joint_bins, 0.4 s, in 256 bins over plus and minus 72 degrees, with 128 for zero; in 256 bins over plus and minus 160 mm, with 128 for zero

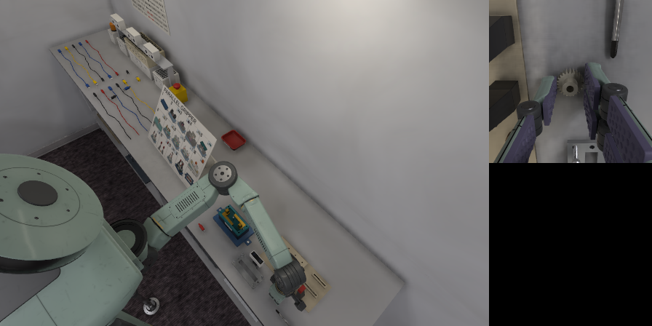R joints 1 103 93 109 79 83 -13, 492 -392 25, 0 0 -100, -99 12 0, 26. Torso joints 611. Base. Camera 232 -424 1094, 45 39 -81, 68 -73 3

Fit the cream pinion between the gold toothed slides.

128 128 128 128 128 128 128 0 128 128 128 128
